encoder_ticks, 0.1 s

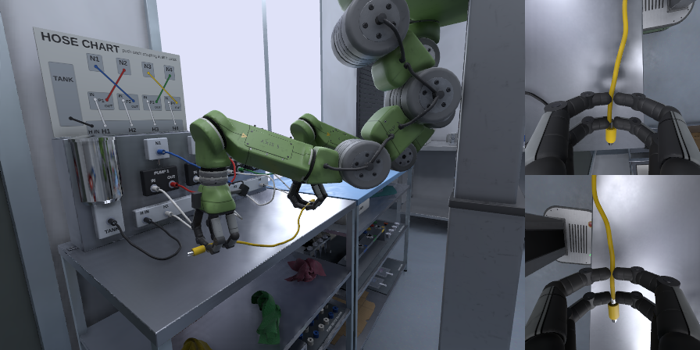R joints -47 -26 55 86 112 155 153, 312 41 898, 2 -3 -100, 99 13 2, 1, tips 19 -9 131, 18 8 131, -18 10 130, -18 -10 131. L joints 40 -40 72 79 51 -136 1, 331 408 904, 5 4 -100, -98 18 -4, 1, tips 19 9 131, 18 -8 131, -18 -10 130, -18 8 130. Torso joints 746. Base. Camera -105 750 1163, 63 -75 -18, -77 -64 -5
1512,1755,2675,3025,3323,3811,3787,1,19,-9,131,18,8,131,-18,10,130,-18,-10,131,2500,1591,2869,2946,2630,496,2064,1,19,9,131,18,-8,131,-18,-10,130,-18,8,130,746,0,0,2048

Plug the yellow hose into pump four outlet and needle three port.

1575,1722,2739,3020,3279,3845,3604,0,19,-3,127,18,-2,125,-18,1,126,-18,0,126,2360,1585,2917,2953,2662,477,2142,0,19,3,127,18,2,125,-18,-2,125,-18,0,126,747,0,0,2048
